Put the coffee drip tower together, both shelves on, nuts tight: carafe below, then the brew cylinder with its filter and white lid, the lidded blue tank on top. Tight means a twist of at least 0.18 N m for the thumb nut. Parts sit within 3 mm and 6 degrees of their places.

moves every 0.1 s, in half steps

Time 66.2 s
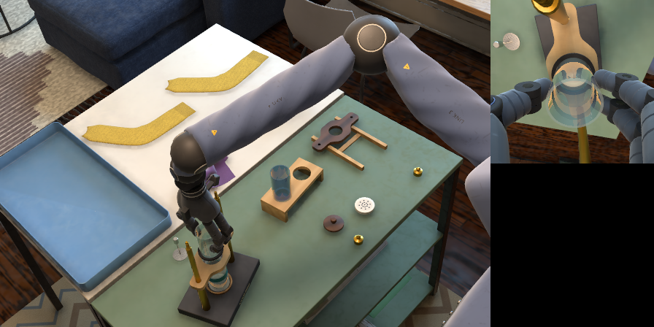C547 R436836498500600500580500440044t500467676i515533677m485533678e536716522

R497516501
R497514501
R497512501
R497512501
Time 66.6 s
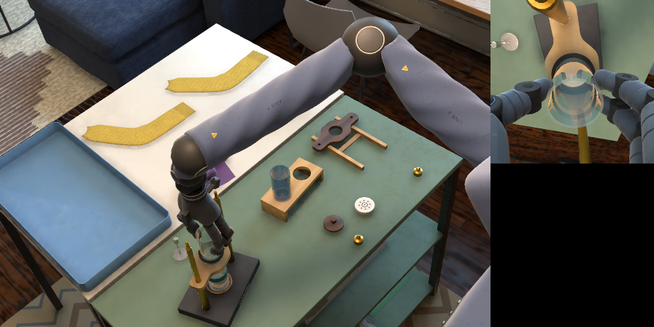C547 R436838498500600500580500440044t500467676i515533677m485533678e536717522

R497512501
R497510501
R497508501
R497508501
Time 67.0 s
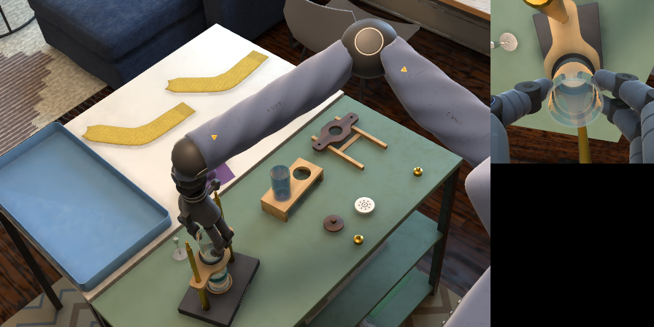C547 R436840498500600500580500440044t500467676i515533677m485533678e535718523

R497508501
hold
R499506502
R499506502
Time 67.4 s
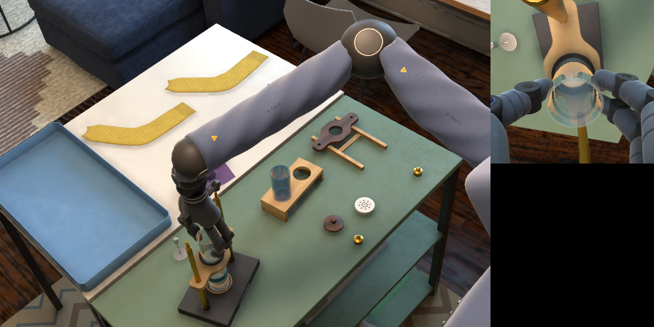C547 R436840498500600500580500440044t500467676i515533677m485533678e535719523

R497508501
hold
R497506501
R497506503
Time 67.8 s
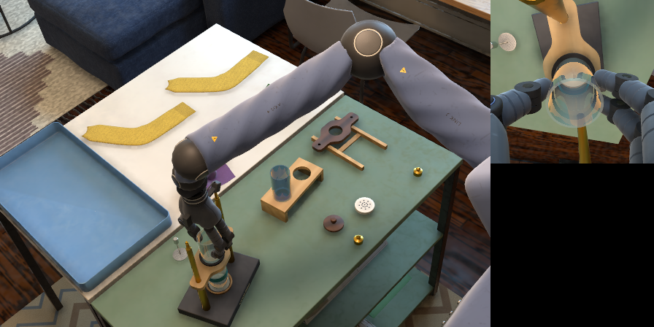C547 R436841498500600500580500440044t500467676i515533677m485533678e535719523

R497508501
R497508501
hold
R497504501
hold
R497504501
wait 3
Rt500511498i500491499m500491498
Rt500498503i500507504m500504502
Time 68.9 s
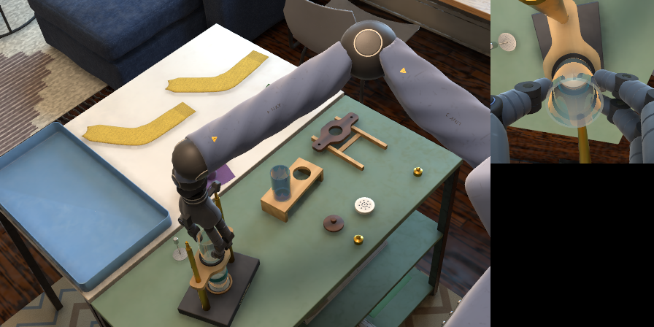C547 R436841498500600500580500440044t500466676i515533677m485533678e535720523

Rt500469507i500529506m500532506
Rt500449502i500549502m500540505
Rt500450497i500546497m500543499
Rt500469494i500531494m500527495
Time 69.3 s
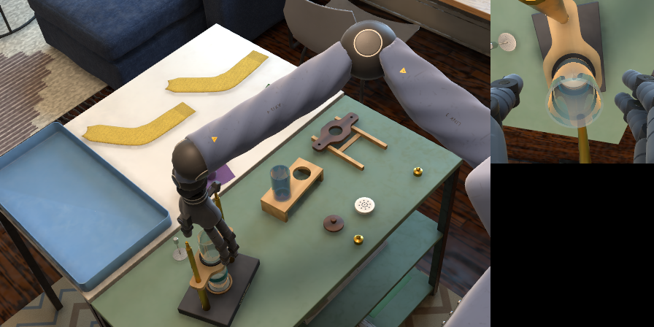C547 R436841498500600500580500440130t500421681i515576682m485571683e535720523

Rm500519495
Rt500497499
Rt500498499
Re508500507
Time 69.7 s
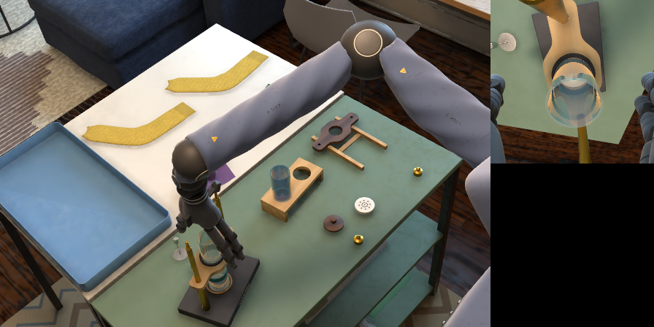C547 R436841498500600500580500440152t500409677i515590678m485590679e535719523

Re508518518
Re509530525
Re507534525
Re506534522
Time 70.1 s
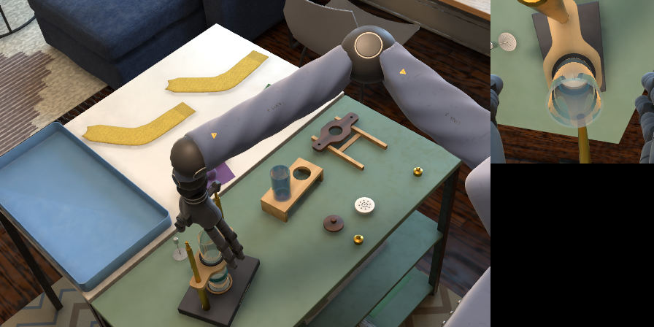C547 R436841498500600500580500440152t500408676i515590678m485590678e536727527

Re506536522
R497500501t500506500i500494500m500495499e506528517
R496494500t500512500i500488500m500489499e505500504
R496482499t500512500i500488500m500489500e506462490
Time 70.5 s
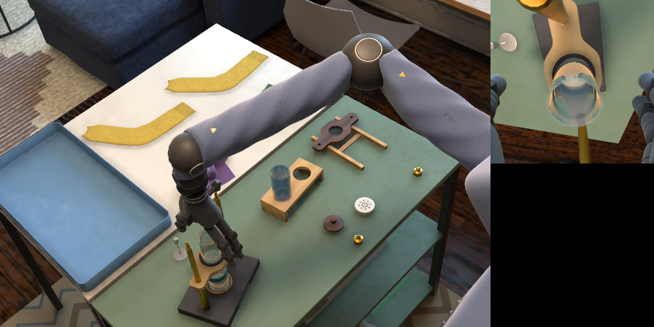C547 R436840499500600500580500440147t500414677i515583678m485584678e536733530

R496466499t500510500i500489500m500489500e509444484
R496454499t500508500i500489500m500488500e510444485
R498450499t500506500i500489500m500489500e514452491
R497450501t500506500i500489500m500489500e514460493
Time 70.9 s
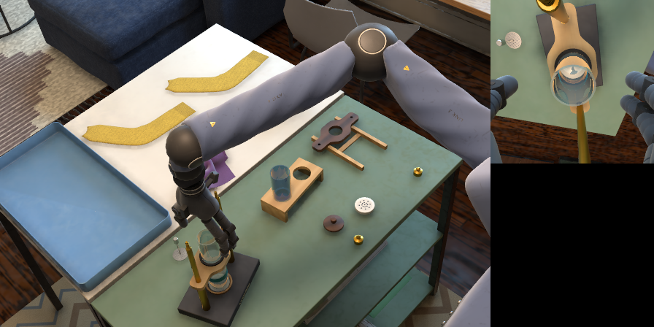C547 R436831498500600500580500440121t500426677i515569678m485569678e537724527

R493448506t500506500i500489500m500488500e513458490
R487450510t500507500i500489500m500488500e510460487
R478454517t500508500i500488500m500488500e503464482
R467464523t500509500i500488500m500488500e494472476
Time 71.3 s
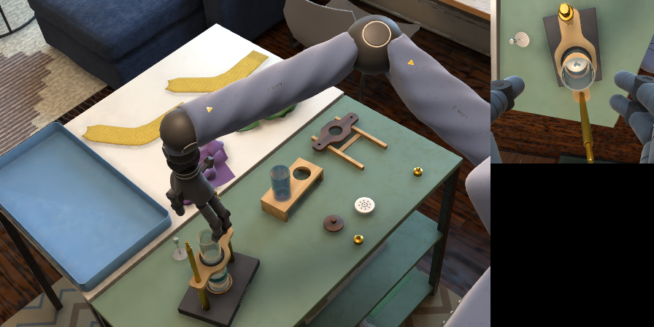C547 R434819500500600500580500440099t500434677i515556678m485556678e537718524

R457480528t500509500i500488500m500488500e483484472
R449496531500500500500t500509500i500488500m500488500e476494469
R445504534t500509500i500488500m500488500
R446506532t500509500i500488500m500488500
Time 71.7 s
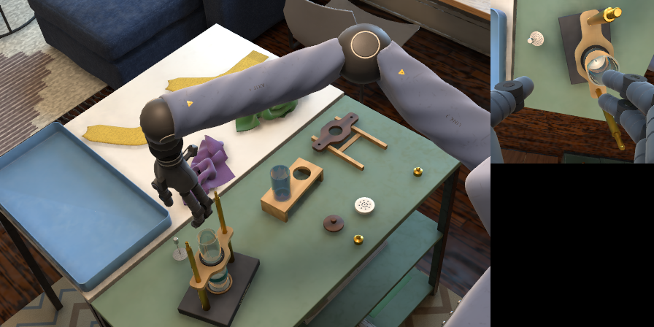C547 R424816506500600499580500440074t500445677i515542678m485541678e530718517

R450508534t500510500i500488500m500488500
R450510534t500511500i500494500m500494500
R451510536t500512500i500494500m500495500
R453514537t500512500i500496500m500496500
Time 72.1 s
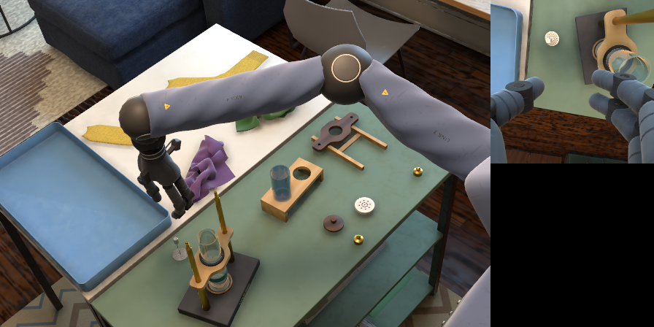C547 R414817513500600499580499440051t500458677i515531678m485531678e521723507

R457522537t500513500
R462532536t500503499i500496499m500496499
R475532529t500502500i500499500m500499500
R490520515t500503499i500498500m500498500
